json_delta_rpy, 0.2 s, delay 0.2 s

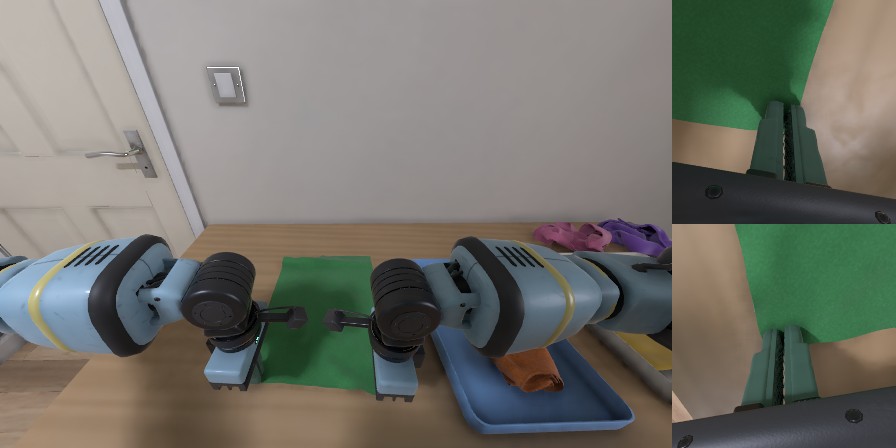R 423 -78 773, 0 0 -100, 100 -5 0, 4. L 435 140 773, 0 0 -100, -100 5 0, 4. Base. Head 0 32. Camera 243 0 1197, 85 0 -53, 0 -100 0

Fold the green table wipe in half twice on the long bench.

{"right": {"grip": 0.06}, "left": {"position": {"x": -0.4, "y": -0.5, "z": 0.0}, "rotation": {"roll": 0.0, "pitch": -0.3, "yaw": 0.0}, "grip": 0.06}}
